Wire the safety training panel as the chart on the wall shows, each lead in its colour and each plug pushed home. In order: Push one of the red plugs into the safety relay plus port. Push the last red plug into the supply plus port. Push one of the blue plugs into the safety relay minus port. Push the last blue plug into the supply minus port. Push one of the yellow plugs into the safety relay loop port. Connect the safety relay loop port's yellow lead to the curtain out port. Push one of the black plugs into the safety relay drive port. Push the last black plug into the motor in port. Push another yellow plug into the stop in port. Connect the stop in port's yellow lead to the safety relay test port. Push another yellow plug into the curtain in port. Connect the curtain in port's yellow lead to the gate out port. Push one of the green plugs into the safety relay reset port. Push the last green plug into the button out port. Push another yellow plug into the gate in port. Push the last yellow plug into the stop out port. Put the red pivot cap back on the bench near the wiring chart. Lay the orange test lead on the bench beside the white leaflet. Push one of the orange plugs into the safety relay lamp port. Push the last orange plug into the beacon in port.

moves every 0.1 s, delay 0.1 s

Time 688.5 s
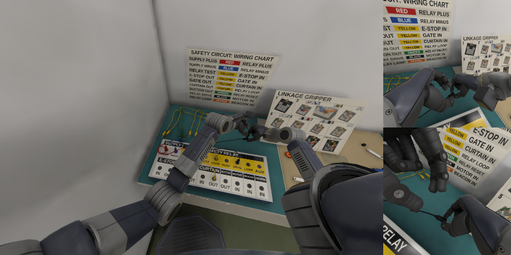C552 R577657355468595503501497600001t515535624i516558626m506544565r491541558l479540552e601613250 L564631348563577487480500402024t515472624i524433625m506433626r490459566l479461559e479616270 E489552

R500484493501508517500 L499499499
R500488492501508517500i501490497m500501499r500502499l500501499
R500493492501507517500
R500497492501507516500
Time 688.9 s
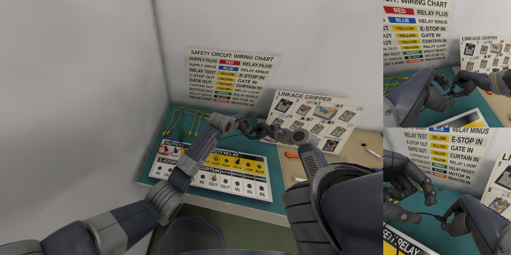C552 R576648352442581510515498599001t515535624i516558626m506545563r490542556l478541551e597617243 L565631348563577487480500402024t515472624i524433625m506433626r490459566l479461559e480615270 E489552

R499499495500504509500
R499499498500501503500
hold
hold
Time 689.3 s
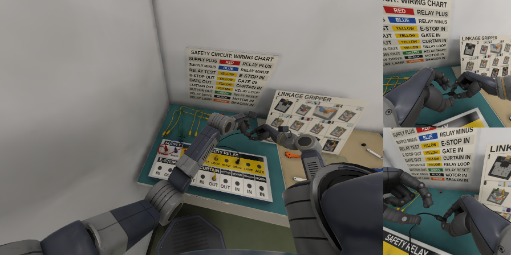C552 R576647351434574514520500598001t515535624i516558626m506545563r490543556l478541551e594619242 L565631348563577487480500402024t515472624i524433625m506433626r490459566l479461559e479615270 E489552

hold
hold
hold
hold
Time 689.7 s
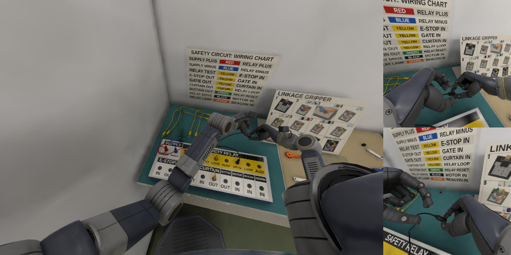C552 R576647351434574514520500598001t515535624i516558626m506545563r490543556l478541551e594619242 L565631348563577487480500402024t515472624i524433625m506433626r490459566l479461559e480615270 E489552

hold
Rt502510497
hold
hold
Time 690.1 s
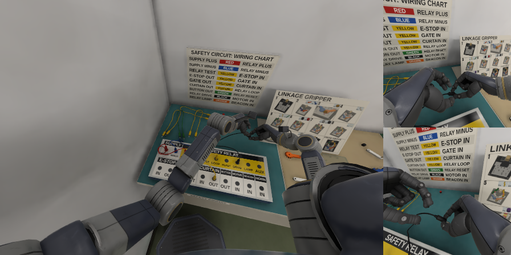C552 R576647351434574514520500598001t516535624i516558626m506545563r490543556l478541551e594619242 L565631348563577487480500402024t515472624i524433625m506433626r490459566l479461559e479615270 E489552

hold
hold
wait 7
L499505505499499498500
L500512510499497496500
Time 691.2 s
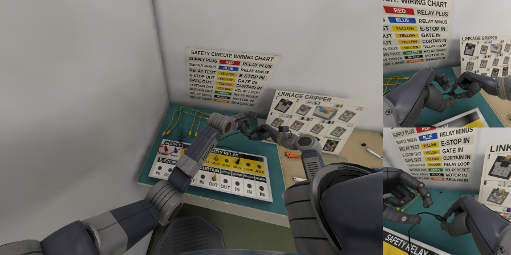C552 R576647351434574514520500598001t516535624i516558626m506545563r490543556l478541551e594619242 L565631348563577487480500402024t515472624i524433625m506433626r490459566l479461559e479615270 E489552

L500515509500497496500
L501516504500498496500
L504518500
R499499498 L505518498
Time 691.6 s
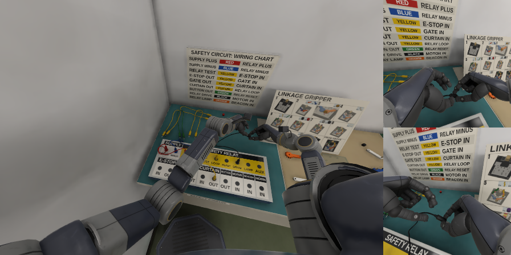C552 R576648351434574513520500598001t516535624i516558626m506545563r490543556l478541551e594619241 L566639352568572489484500401024t515472624i524433625m506433626r490459566l479461559e479615270 E489552

L506515497
L506511497500499500500t500496500i500504500m500505500
L504507498t500495500m500506500
L502503499i500505500m500506499
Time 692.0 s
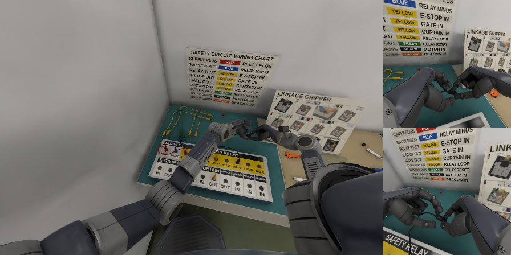C552 R576648351434574514520500598001t516535624i516558626m506545563r490543556l478541551e594619241 L569645352568572489484500401023t515472624i524434625m506434626r490459566l479461559e480615270 E489552

Lt500496500i500505500m500506499
Lt500496500i500505500m500505500
Lt500496500i500505500m500504500
Lt500496500m500505500
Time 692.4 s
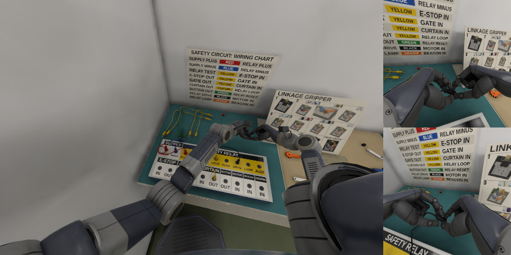C552 R576648351434574514520500598001t516535624i516558626m506545563r490543556l478541551e594619241 L570646352568572489485500401010t515466624i524440625m506442625r490459566l479461559e480615270 E489552

Lt499500500i499500500m500505500
Lm500505500
Lm500505500
Lm500506500
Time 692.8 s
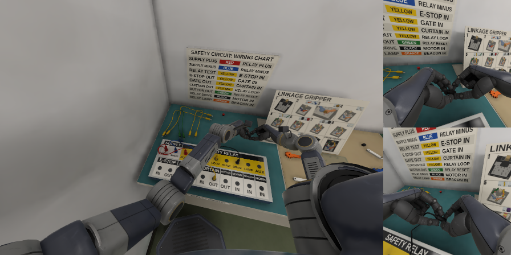C552 R576648351434574513520500598001t516535624i516558626m506545563r490543556l478541551e594619241 L570646352568572489485500401007t515465625i524441626m506447626r490459566l479461559e480615270 E489552

Lt501495499i500503499m500502499
Lt501488497i499507498m499504497r500500498l500500498
Lt501486496i499508498m499505496
Lt501492497i499504498m500500498
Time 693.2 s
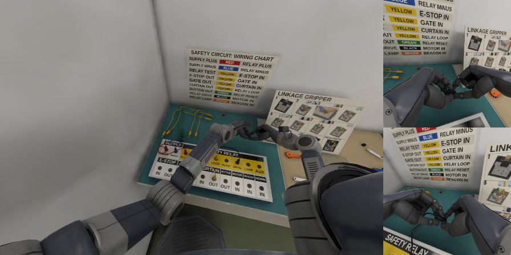C552 R576647351434574514520500598001t516535624i516558626m506545563r490543556l478541551e594619241 L570646352568572489485500401002t515463624i524441626m506451625r490459565l479461558e480615270 E489552

Lt501503499i500498499m501489500r500500501l500500501
Lt501510500i500494499m500486501r500500502
Lt500511501i500494500m500483502
Ll501500501
